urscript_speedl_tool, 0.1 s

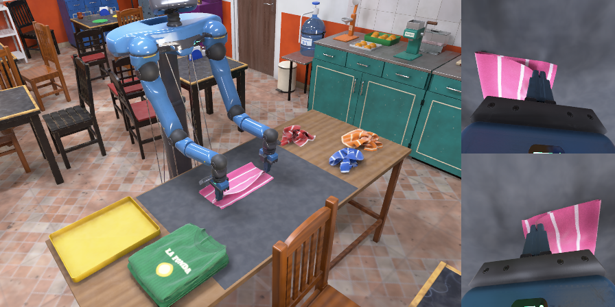R -95 1131 1299, -6 100 7, -63 -9 77, 2. L 159 1132 1519, -5 100 7, 64 9 -77, 2. Base. Camera 1981, -2 56 83, 100 3 0

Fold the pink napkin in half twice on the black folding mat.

speedl(in_tool([-0.003, -0.055, 0.076, -0.14, 0.02, 0.00]), a=5) # right
rq_move(255) # right
speedl(in_tool([0.001, 0.055, 0.071, 0.11, 0.03, 0.00]), a=5) # left
rq_move(255) # left
set_base([0.000, 0.000, 0.00])
